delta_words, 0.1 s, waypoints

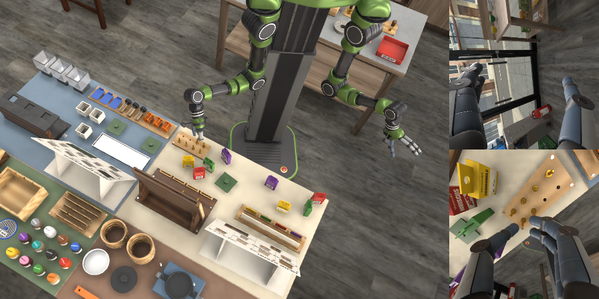R -4 1674 1013, 0 100 -7, -35 6 93, 16, tips 0 -17 146, 12 16 147, -12 16 147. L 975 1542 880, 55 50 -67, -31 87 38, 126, tips 0 75 145, 12 -74 147, -12 -74 147. Base. Camera 2602, 7 87 49, 100 -8 0

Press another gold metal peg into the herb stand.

R right 3 down 22 away 17 tipaway 5 cw 3 tipright 6 open 1t500500500i500501500m500500500 L left 1 tipaway 1 cw 1 B500500500
